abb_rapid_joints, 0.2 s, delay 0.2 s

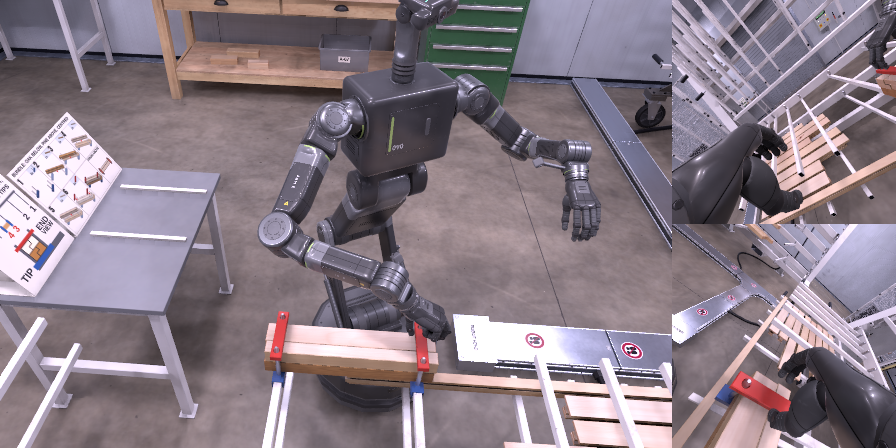R joints 46 43 -52 92 76 -61 -28, 490 -172 227, 0 0 -100, 49 87 0, 46, tips 15 16 124, 23 77 126, 6 77 125, -10 39 65, -22 39 59. L joints 0 48 12 123 63 -63 -7, 433 313 349, 31 -14 -94, -84 41 -34, 60, tips 15 -9 124, 21 -84 125, 4 -84 125, -12 -85 122, -27 -87 109. Torso joints 391. Base. Camera 1085 -716 1261, -68 33 -66, 42 91 2
T_ROB_R: MoveAbsJ [45.9,43.4,-51.8,91.6,76.2,-61.2,-27.6], vmax, fine, tool0;
T_ROB_R: g_MoveTo 46.0;
T_ROB_R: Set_thumb [14.7,16.1,124.0];
T_ROB_R: Set_index [23.5,77.5,125.8];
T_ROB_R: Set_middle [5.8,76.7,125.2];
T_ROB_R: Set_ring [-9.8,39.3,64.8];
T_ROB_R: Set_little [-21.7,39.5,58.8];
T_ROB_L: MoveAbsJ [0.5,48.2,11.8,122.9,62.6,-63.0,-6.7], vmax, fine, tool0;
T_ROB_L: g_MoveTo 59.6;
T_ROB_L: Set_thumb [15.1,-9.4,124.3];
T_ROB_L: Set_index [20.7,-83.9,125.5];
T_ROB_L: Set_middle [4.1,-84.0,125.0];
T_ROB_L: Set_ring [-12.4,-84.7,121.7];
T_ROB_L: Set_little [-27.3,-87.0,109.4];
Set_torso [390.6];
Set_base [0.0,0.0,0.0];

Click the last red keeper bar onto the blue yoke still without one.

T_ROB_R: MoveAbsJ [48.2,47.5,-50.4,111.0,73.1,-68.1,-10.0], vmax, fine, tool0;
T_ROB_R: g_MoveTo 46.5;
T_ROB_R: Set_thumb [14.8,16.2,124.1];
T_ROB_R: Set_index [24.0,77.3,125.4];
T_ROB_R: Set_middle [5.8,76.8,124.9];
T_ROB_R: Set_ring [-9.8,40.3,66.0];
T_ROB_R: Set_little [-21.6,39.5,58.9];
